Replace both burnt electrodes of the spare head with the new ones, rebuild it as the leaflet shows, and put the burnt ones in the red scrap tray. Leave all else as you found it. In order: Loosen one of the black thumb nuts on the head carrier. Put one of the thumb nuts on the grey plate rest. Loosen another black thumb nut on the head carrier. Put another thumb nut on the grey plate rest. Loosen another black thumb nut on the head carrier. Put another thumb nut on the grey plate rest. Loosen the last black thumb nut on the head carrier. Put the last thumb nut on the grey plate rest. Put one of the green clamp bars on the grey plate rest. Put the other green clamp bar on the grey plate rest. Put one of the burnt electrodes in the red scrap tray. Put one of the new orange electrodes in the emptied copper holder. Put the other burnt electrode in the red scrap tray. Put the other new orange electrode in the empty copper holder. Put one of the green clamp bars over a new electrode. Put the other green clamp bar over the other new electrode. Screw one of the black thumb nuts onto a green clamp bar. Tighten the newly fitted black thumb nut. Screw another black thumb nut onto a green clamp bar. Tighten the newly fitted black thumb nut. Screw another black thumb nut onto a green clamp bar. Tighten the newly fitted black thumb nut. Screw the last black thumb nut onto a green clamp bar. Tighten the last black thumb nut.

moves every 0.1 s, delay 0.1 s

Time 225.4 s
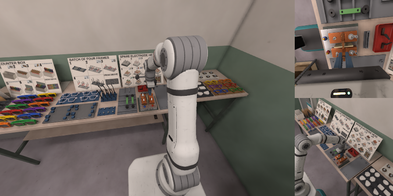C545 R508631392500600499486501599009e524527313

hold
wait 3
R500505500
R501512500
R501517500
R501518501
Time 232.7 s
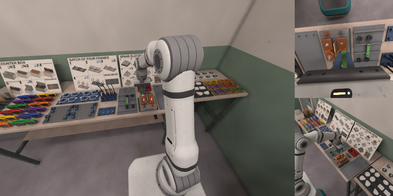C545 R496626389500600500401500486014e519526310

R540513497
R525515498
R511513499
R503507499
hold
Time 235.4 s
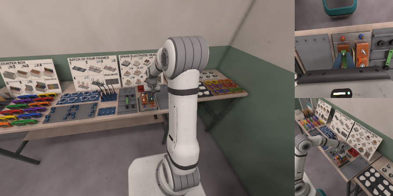C545 R511640388500600500401500486019e524527313

hold
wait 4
R500491500
R500482500
R500473500
R499471500500500500505
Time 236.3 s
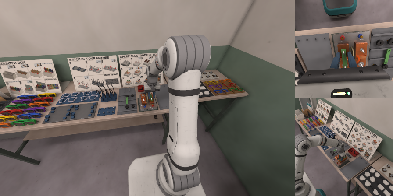C545 R511636388500600500401500486024e525526311

R491477500
R480487501
R465494502500500500497
R454497502
R448499501
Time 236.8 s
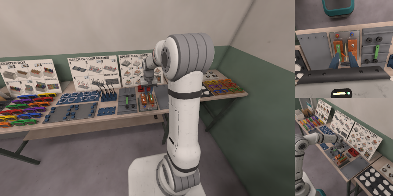C545 R505627389500600500401500486029e523525308

R446500501
R446501502
R446504501
R451514501
R459524500
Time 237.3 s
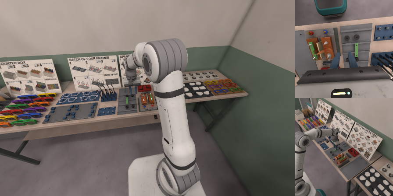C545 R474627390501600500401501486026e511529313

R471534501
R482537501
R492530500
R498519500
R500509500
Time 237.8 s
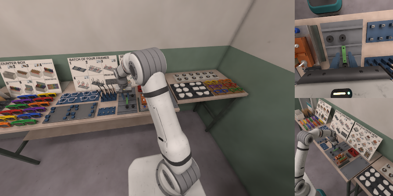C545 R460643390500600500401500486026e501537320

R501503500
hold
hold
hold
hold
hold
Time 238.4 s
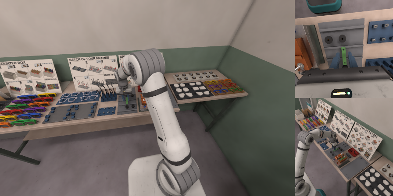C545 R460645390500600500401500486026e501537321

R500507500
R500515500
R500519500
R501518500
R501511500
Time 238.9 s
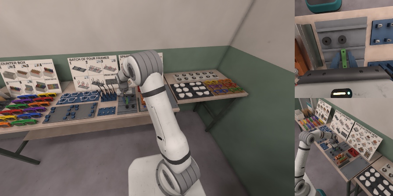C545 R460651390500600500401500486026e500539323

hold
hold
R500500500500500500483
hold
hold
hold
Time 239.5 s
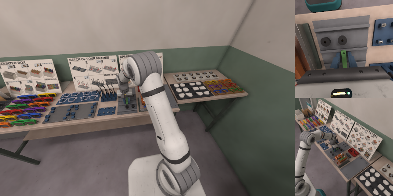C545 R461653390500600500401500486025e499540325

hold
hold
R500499500500500500495
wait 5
R500490500
R500479500
R503464499
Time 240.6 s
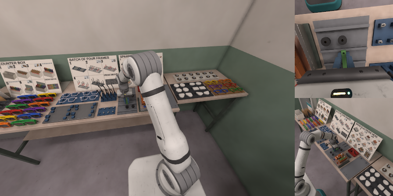C545 R461653390500600500401500486014e500540324

R509455499
R521455498
R534463496
R547476495
R554489494
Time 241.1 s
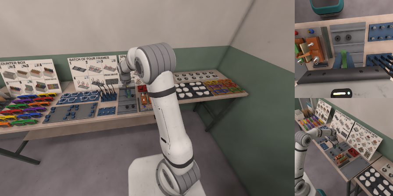C545 R469631389500600500401500486014e508531315

R554500494
R548506495
R533510497
R518511499
R507508499
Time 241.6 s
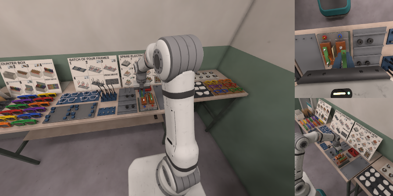C545 R494631387499600500401500486014e519526309

hold
hold
hold
hold
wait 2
R500502500
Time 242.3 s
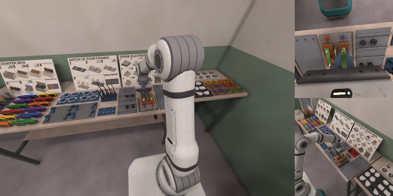C545 R496633386500600500401500486014e520526310

R500505500
R500507499
R500507499
hold
hold
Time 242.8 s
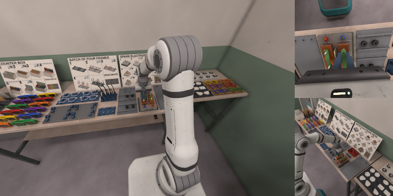C545 R496635386500600500401500486014e519526311

R500500500
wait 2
R500506500
R500511500
R500511500
R500506500
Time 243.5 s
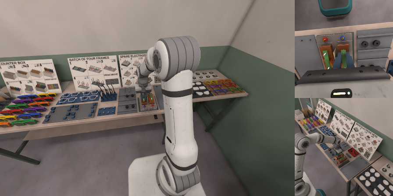C545 R496638386500600500401500486014e519527312

hold
R500501500
hold
hold
R500500500500500500514
